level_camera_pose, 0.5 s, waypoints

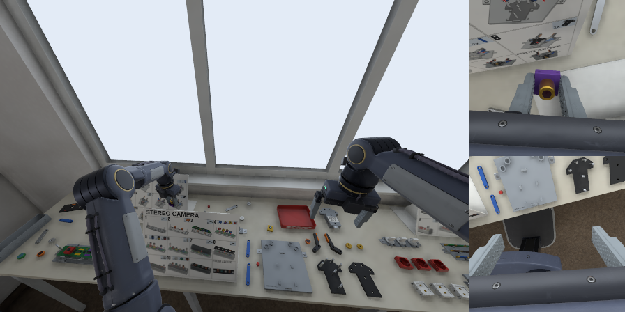R 293 401 279, 0 100 0, 97 0 -24, 110. L -321 650 545, 0 100 0, 93 0 -37, 29. Base. Camera 830, 0 55 83, 100 0 0
R573600320500600500597500476110 L420662386500600500593500463029 B500500500

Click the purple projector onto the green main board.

L375663374500600500596500473000
